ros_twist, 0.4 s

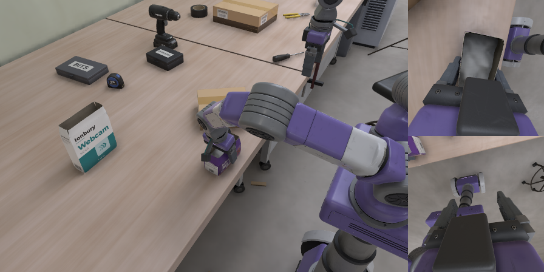R 337 -180 286, 0 0 -100, 0 -100 0, 94. L 501 97 29, -3 -31 -95, -100 8 0, 69. Camera 152 739 788, 41 -61 -68, -84 -54 -2

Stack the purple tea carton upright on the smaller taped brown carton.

right_twist: {linear: {x: 0.000, y: 0.000, z: 0.000}, angular: {x: 0.00, y: 0.00, z: 0.00}}
right_gripper: {position: 0.094}
left_twist: {linear: {x: 0.011, y: -0.015, z: 0.083}, angular: {x: 0.00, y: 0.01, z: 0.17}}
left_gripper: {position: 0.061}
